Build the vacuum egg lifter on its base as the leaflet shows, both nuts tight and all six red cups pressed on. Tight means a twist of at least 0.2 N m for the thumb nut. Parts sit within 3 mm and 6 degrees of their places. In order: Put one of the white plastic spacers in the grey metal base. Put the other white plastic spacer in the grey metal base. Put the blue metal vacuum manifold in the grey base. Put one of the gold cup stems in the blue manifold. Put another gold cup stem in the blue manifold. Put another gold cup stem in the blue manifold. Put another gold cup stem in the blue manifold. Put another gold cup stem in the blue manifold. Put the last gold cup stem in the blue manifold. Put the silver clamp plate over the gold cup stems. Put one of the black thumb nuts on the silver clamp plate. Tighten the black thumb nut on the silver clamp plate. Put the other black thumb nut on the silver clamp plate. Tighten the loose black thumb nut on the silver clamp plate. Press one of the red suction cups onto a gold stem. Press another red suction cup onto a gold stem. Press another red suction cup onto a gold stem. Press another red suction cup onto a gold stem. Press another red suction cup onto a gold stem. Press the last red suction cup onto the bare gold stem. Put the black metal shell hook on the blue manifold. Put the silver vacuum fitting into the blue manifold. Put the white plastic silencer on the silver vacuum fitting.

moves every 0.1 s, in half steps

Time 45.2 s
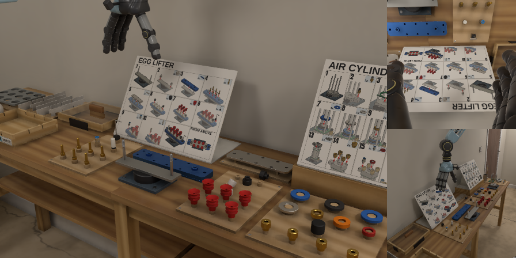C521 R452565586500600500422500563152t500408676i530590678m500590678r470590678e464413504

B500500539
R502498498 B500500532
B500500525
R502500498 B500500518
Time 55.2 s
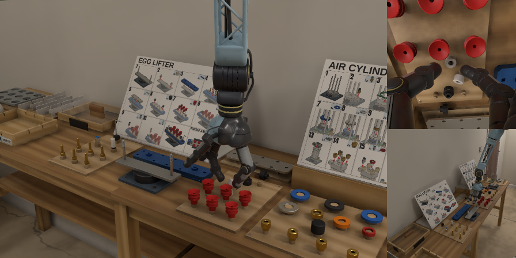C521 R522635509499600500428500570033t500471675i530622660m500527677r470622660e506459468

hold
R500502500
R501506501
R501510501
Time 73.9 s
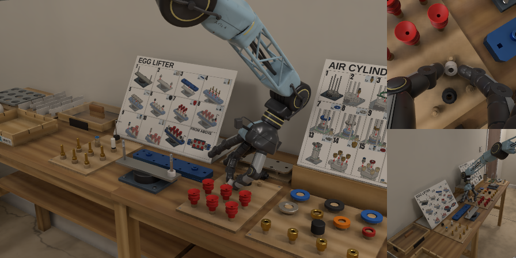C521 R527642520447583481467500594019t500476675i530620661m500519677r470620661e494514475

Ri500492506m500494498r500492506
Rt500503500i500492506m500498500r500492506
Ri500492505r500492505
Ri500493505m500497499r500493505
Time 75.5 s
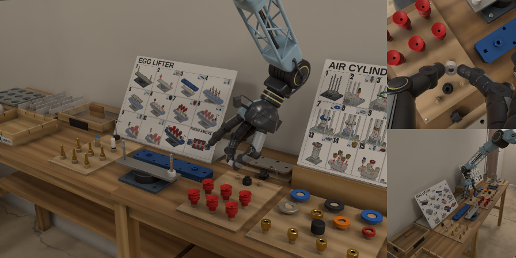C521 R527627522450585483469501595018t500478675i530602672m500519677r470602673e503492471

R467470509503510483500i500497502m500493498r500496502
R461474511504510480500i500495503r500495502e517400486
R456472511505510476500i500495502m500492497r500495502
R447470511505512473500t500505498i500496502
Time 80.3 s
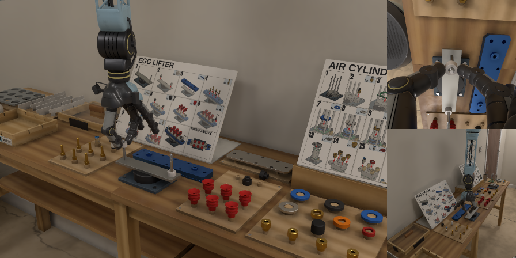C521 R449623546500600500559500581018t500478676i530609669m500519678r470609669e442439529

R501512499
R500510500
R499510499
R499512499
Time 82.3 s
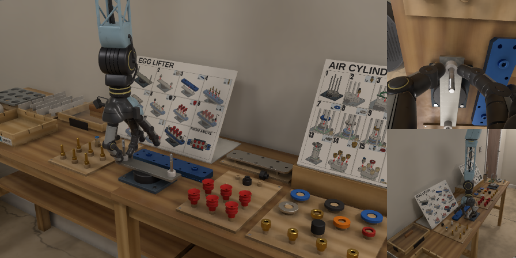C521 R449633546500600500559500581018t500478676i530611668m500519677r470611668e443450531

hold
R500500500
Rt500503499i500498501r500498501
hold
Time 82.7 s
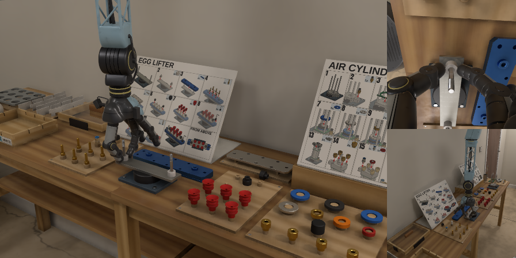C521 R449633546500600500559500581018t500478676i530609668m500519677r470609668e443450531

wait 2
Ri500499501r500499501
hold
Rt500494502i500496502m500506502r500497502
Rt500469508i500491505m500523508r500491505
Rt500447505i500487507m500551506r500486507
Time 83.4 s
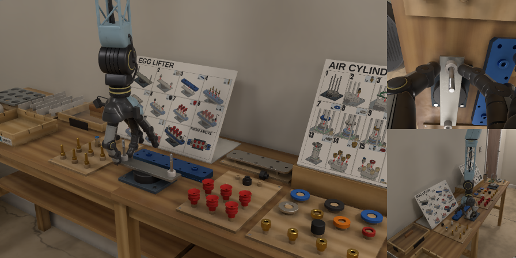C521 R449633546500600500559500581038t500461682i530602672m500523680r470602673e443449531

R500502500t500442499i500487507m500557504r500486507
Rt500456493m500542498
Rt500477493i500495502m500525494
Rt500487495m500518495
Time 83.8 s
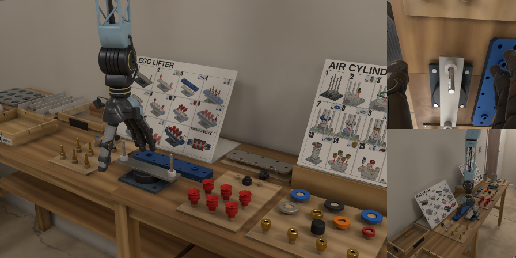C521 R449633546500600500559500581146t500412678i530591678m500582681r470591678e443450531

Rm500512496r500499500
Rt500497499m500505498
R507494499t500503501i500498501m500499500r500498501
R516488496t500502500i500499500m500500499r500499500
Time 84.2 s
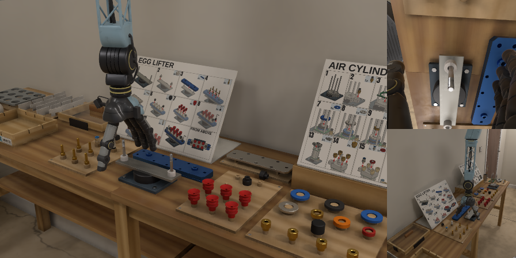C521 R450633546500600500559500581152t500409677i530590678m500589679r470590679e443449531

R527480494m500501500r500500499
R537474493t500502500i500499500m500500501r500499500
R545472499t500500499m500499500
R551476505t500503500i500496500m500495500r500496500
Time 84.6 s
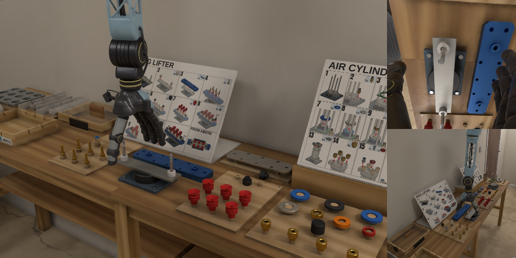C521 R458628545500600500559500581152t500411676i530588679m500588679r470589678e449445528

R556482513t500506499i500493500m500492499r500493500
R560488521t500509499i500491499m500491499r500491499
R559492522t500510499i500490499m500490499r500490499
R557494520t500509500i500490500m500490500r500490500
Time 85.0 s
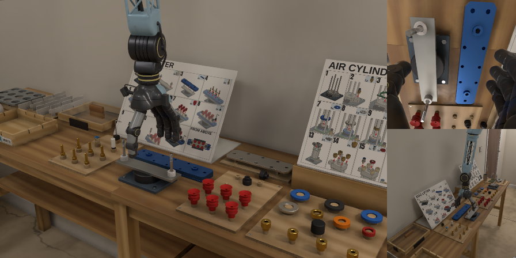C521 R470625549500600500559500581131t500421676i530576678m500575678r470576678e457444523

R554498520t500507500i500490500m500490500r500490500
R550506522t500506500i500490500m500490500r500490500
R543522520t500506500i500489500m500489500r500489500
R535536517t500507500i500489500m500489500r500489500
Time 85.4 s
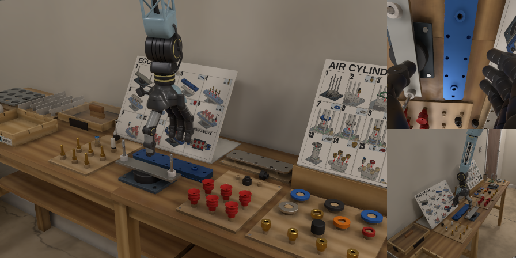C521 R480628553500600500559500581110t500429676i530563678m500562678r470563678e463448519

R525544512t500508500i500489500m500489500r500489500
R515546508t500509500i500489500m500489500r500489500
R507538504t500509500i500489500m500489500r500489500
R503524503t500510500i500495500m500495500r500495500
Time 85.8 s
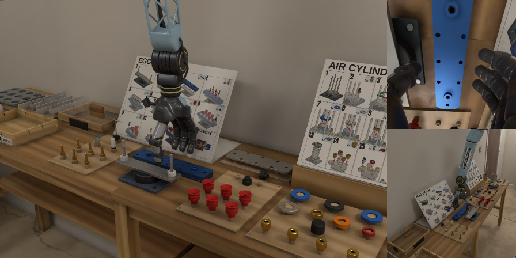C521 R483637555500600500559500581088t500438676i530550678m500549678r470550678e465458519

R500512500t500510500i500495500m500496500r500495500
Rt500510500
Rt500498500i500499500m500499500r500499500
Rt500502500i500497500m500497500r500497500
Ri500499500m500499500r500499500
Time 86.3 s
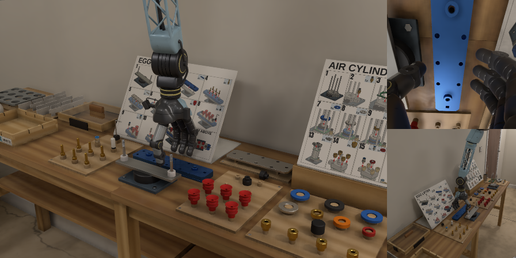C521 R483638555500600500559500581078t500445676i530546678m500546678r470546678e465460520

Rt500504499
Rt500504500i500501500
Rt500500499
R499502501t500503500i500499500m500499500r500499500
R497506500t500502500i500501500m500501500r500501500
R497506500i500499500m500499500r500499500
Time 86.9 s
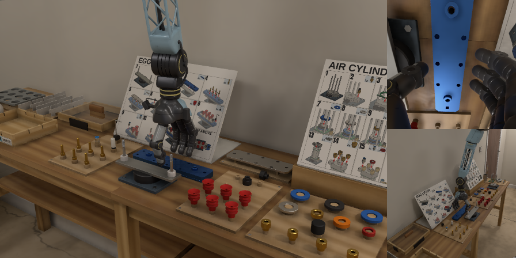C521 R483638555500600500559500581073t500449676i530546678m500546678r470546678e465460520

R500508500t500502500i500501500m500501500r500501500
R500510500
R499512499
R499512499
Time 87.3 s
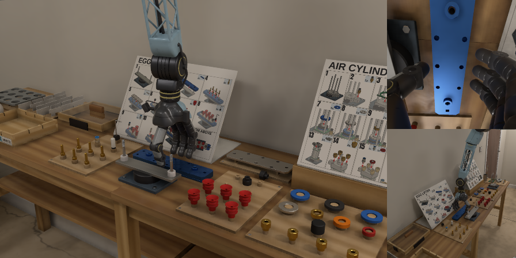C521 R483640555500600500559500581072t500451676i530547678m500546678r470546678e465462520

R500510500
R500508500
R500506500
R500506500
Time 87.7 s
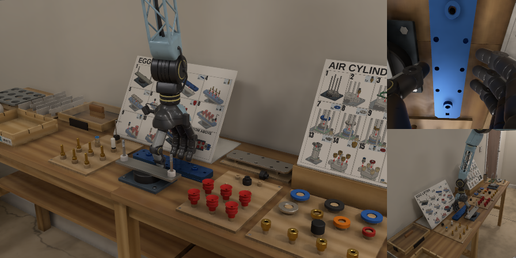C521 R483642555500600500559500581072t500451676i530547678m500547678r470546678e465464520

R500506500
hold
R500502500
hold
hold
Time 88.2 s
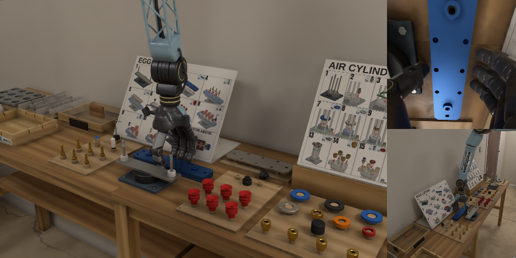C521 R483643555500600500559500581072t500451676i530547678m500547678r470546678e465465520

R500502497i500499500m500499500r500499500
Rt500504500i500496500m500496500r500496500
R497500497t500505500i500495500m500495500r500495500
Rt500502500i500499500m500499500r500499500
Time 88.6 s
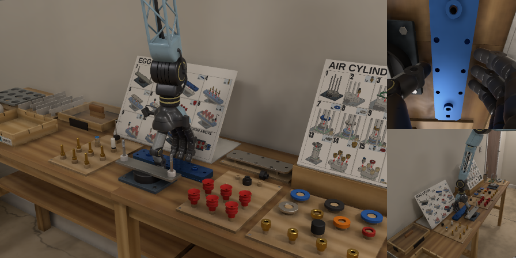C521 R482643555500600500559500581066t500454676i530543678m500543678r470543678e465465520

R499500499t500508499i500496500m500496500r500496500
Rt500501500i500498500m500498500r500499500
Rt500504500i500495500m500495500r500495500
Rt500500501i500495500m500495500r500495500
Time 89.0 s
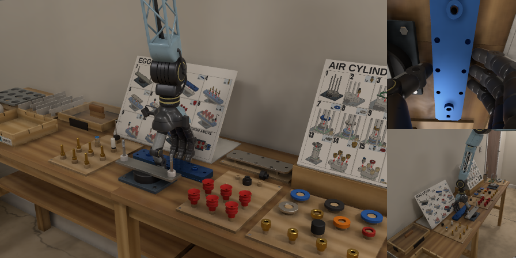C521 R482643555500600500559500581059t500457676i530540678m500540678r470540678e465465520

Ri500495500m500495500r500495500
Ri500495500m500499500r500499500
Rt500507498i500498499m500497499r500498499
Rt500515497i500495499m500494499r500495499
Rt500520495i500492498m500491498r500491498
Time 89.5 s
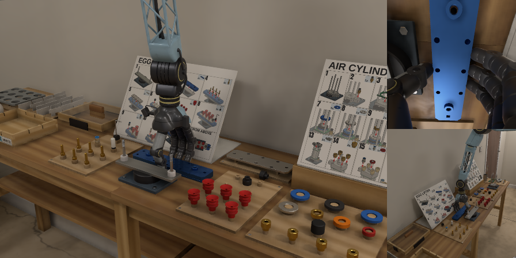C521 R482643555500600500559500581056t500459676i530538678m500538678r470538678e465465520

Rt500518496i500491498
Rt500518496i500490498m500489498r500490498
hold
Ri500490498
hold
R500498500
R500496500
R500492500
R500484500
